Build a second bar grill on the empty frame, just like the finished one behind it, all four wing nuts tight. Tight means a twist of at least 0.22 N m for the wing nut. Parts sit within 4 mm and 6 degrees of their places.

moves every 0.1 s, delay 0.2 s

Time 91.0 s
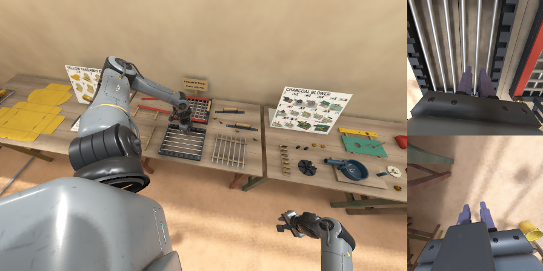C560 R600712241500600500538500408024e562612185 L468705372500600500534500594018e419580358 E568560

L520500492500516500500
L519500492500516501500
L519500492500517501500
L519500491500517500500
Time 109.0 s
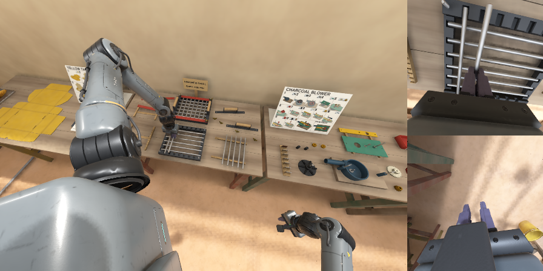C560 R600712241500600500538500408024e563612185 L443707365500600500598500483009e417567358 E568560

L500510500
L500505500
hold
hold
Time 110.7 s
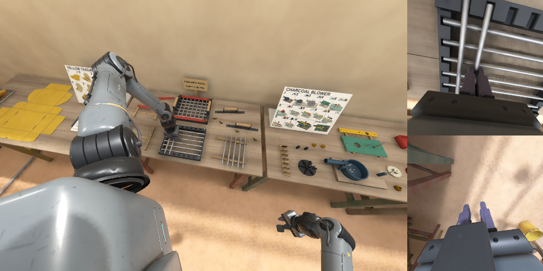C560 R600712241500600500538500408024e562612185 L443716365499600501599501484009e416576358 E568560

L500500500499500499500
hold
hold
L500501500500500501514
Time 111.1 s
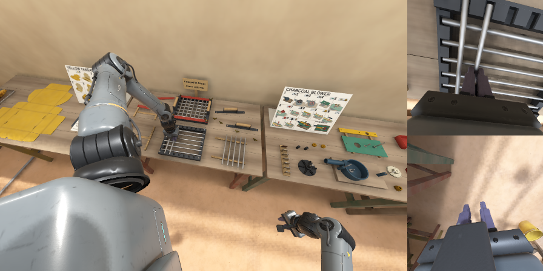C560 R600712241500600500538500408024e563612185 L443716365499600501599501483009e416576358 E568560

L500501500500500501508
hold
hold
hold
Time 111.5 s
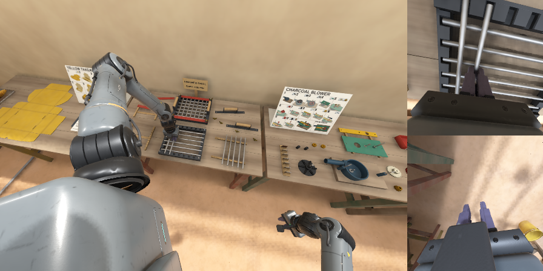C560 R600712241500600500538500408024e562612185 L443716365499600501599501483009e416577358 E568560

hold
L500499500
L500495500
L500490500
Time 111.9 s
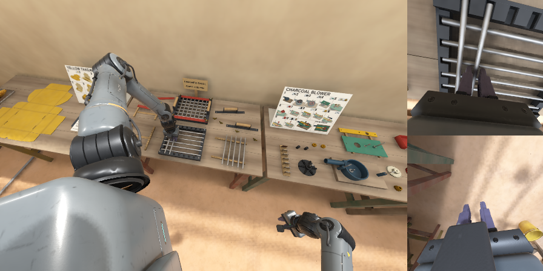C560 R600712241500600500538500408024e562612185 L443717365499600501599501483017e416577358 E568560

L501484500
L503479499
L515481497
L528487494499500499504
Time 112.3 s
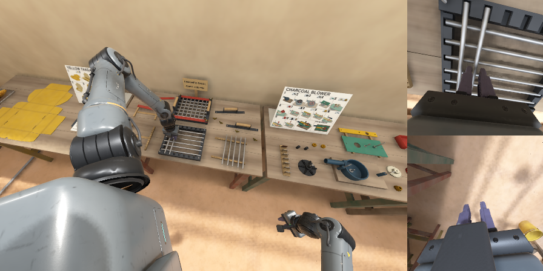C560 R600712241500600500538500408024e562612185 L443711365499600501599501483017e416573358 E568560

L539494491499501499500
L543499491500501500500
L546500491
L547500492500501500500
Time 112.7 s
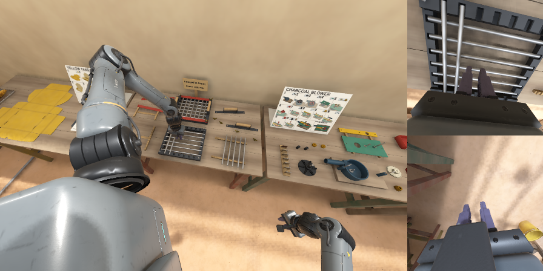C560 R600712241500600500538500408024e563612185 L456706362500600500598500483018e417571358 E568560

L546501492
L546501491
L546501491500501501500e522535497
L547500491
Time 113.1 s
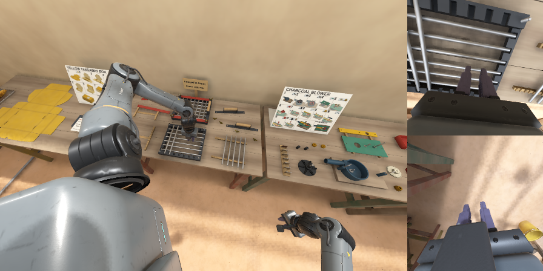C560 R600712241501600500538500408024e562612185 L474706359500600500598500482021e420585358 E568560

L548499492500501500500
L546500492500501500504
L546500492
L547500492
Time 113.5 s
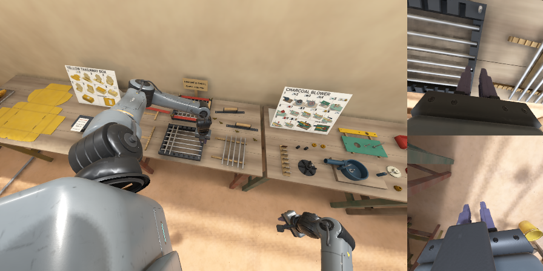C560 R600712241501600500538500408024e562612185 L497706355500600500598500480021e431600356 E568560

L546500491500501500500
L544500490500501500503
L541501491
L536503493
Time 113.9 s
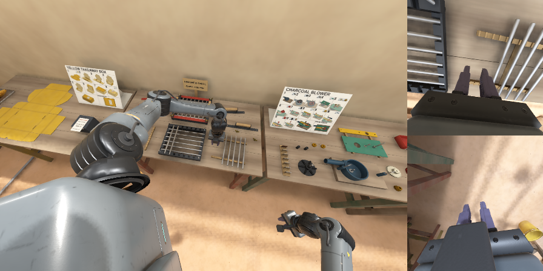C560 R600712241501600500538500408024e562612185 L518706352500600499598500479025e447611352 E568560

L527508496
L517513497500501499500
L508514499
L502511500
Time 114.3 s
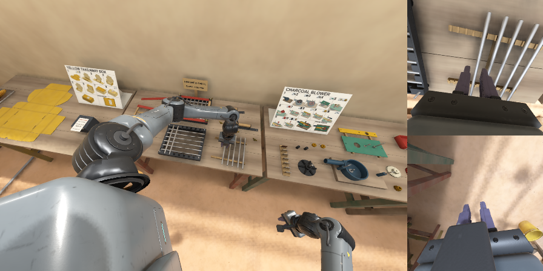C560 R600712241501600500538500408024e562613185 L532709349500600499598500479024e462616347 E568560

L501506500
hold
hold
hold
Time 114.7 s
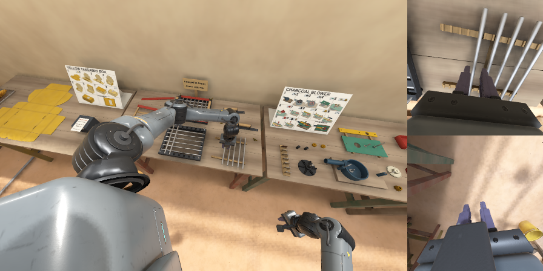C560 R600712241500600500538500408024e562612185 L533713349500600499598500478024e465617345 E568560

L499504501
L498508501
L498510500501500501500
L498511500
L500510500
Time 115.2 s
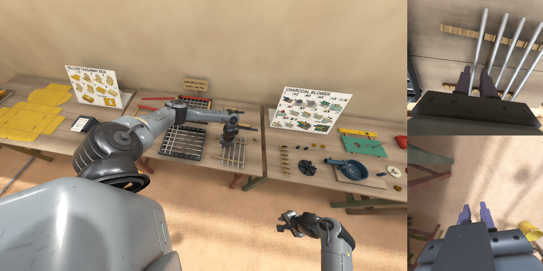C560 R600712241500600500538500408024e562612185 L533715349500600499598500478024e465618345 E568560

L500508500
L500504500
L500501500
hold
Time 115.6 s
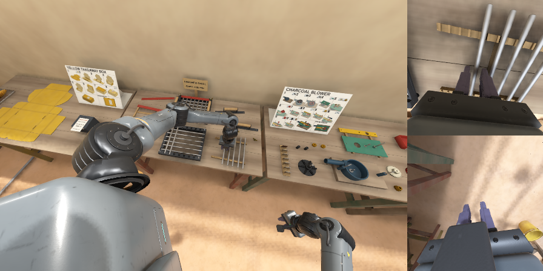C560 R600712241500600500538500408024e562612185 L532719349499600500598501478024e466619344 E568560

L500500500500500500476
hold
L500500500
hold
hold
